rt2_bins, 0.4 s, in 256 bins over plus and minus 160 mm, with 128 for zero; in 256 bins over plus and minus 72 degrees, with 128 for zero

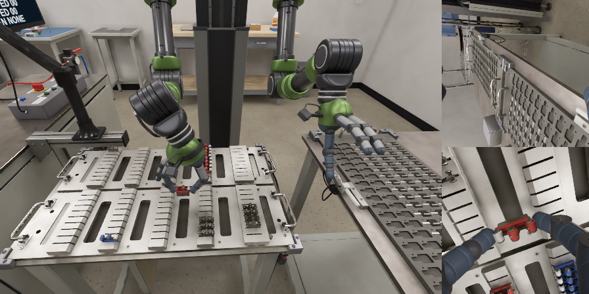R 603 -139 93, 0 -14 -99, -23 -96 13, 58, tips 0 -27 146, 12 24 150, -12 74 147. L 670 221 223, 88 0 -47, -47 0 -88, 126, tips 0 75 145, 12 -74 147, -12 -74 147. Base. Camera 987 -71 512, -79 6 -61, 6 100 2

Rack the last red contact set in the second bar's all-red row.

0 76 158 127 129 128 127 143 128 128 128 128 128 128 128 128 128 128 128 128 128 128 128 0 128 128 128 128 128 128 128 128 128 128 128 128
